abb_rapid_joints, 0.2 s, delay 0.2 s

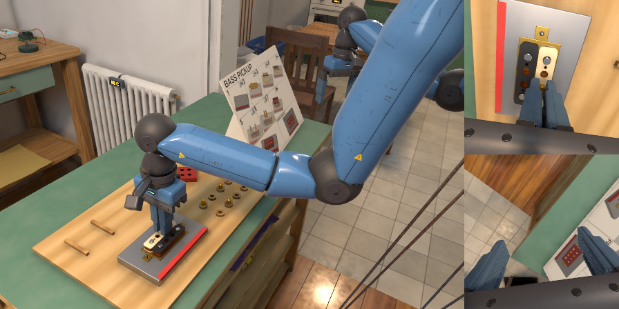R joints -24 30 84 0 -114 24, 553 -4 188, 0 0 -100, 0 100 0, 94. L joints 62 6 97 0 -103 -110, 267 561 62, 0 0 -100, 74 67 0, 8. Torso joints 765. Base. Camera -285 613 598, 79 -28 -54, -30 -95 5
T_ROB_R: MoveAbsJ [-24.2,30.0,84.5,0.0,-114.5,24.2], vmax, fine, tool0;
T_ROB_R: g_MoveTo 94.0;
T_ROB_L: MoveAbsJ [61.5,6.1,96.6,-0.2,-102.7,-109.6], vmax, fine, tool0;
T_ROB_L: g_MoveTo 8.1;
Set_torso [765.3];
Set_base [0.0,0.0,0.0];

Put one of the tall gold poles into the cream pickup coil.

T_ROB_L: MoveAbsJ [61.6,6.0,96.3,-0.2,-102.4,-110.1], vmax, fine, tool0;
T_ROB_L: g_MoveTo 23.1;
